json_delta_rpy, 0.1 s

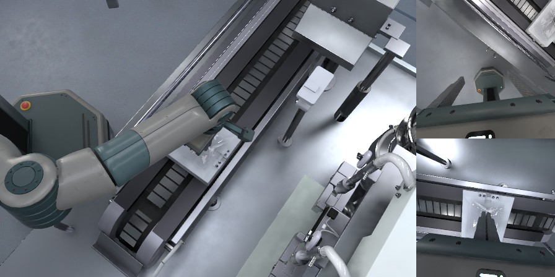R 693 -377 151, -4 5 -100, -71 -71 -1, 2. L 523 -8 348, 0 0 -100, 0 -100 0, 128. Camera 646 -701 1053, 6 35 -93, 99 -15 1

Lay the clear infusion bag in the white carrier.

{"right": {"position": {"x": -0.4, "y": 0.2, "z": -0.4}, "rotation": {"roll": -0.2, "pitch": 0.3, "yaw": 0.0}, "grip": 0.33}}
